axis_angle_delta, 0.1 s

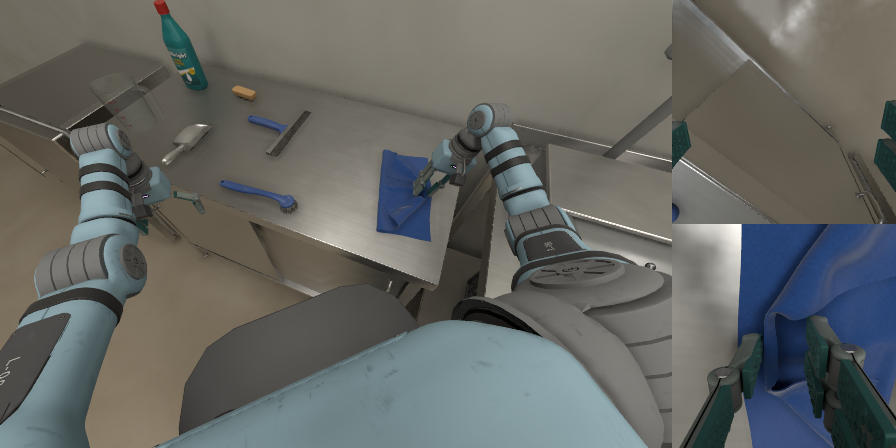R 416 -423 30, 14 22 -96, 49 83 26, 30. L 552 212 46, 0 0 -100, 0 100 0, 120. Camera 84 -26 571, 50 -20 -85, -37 -93 0

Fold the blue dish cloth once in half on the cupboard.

right position: 0.0 0.0 0.0
left position: 0.0 0.0 0.0
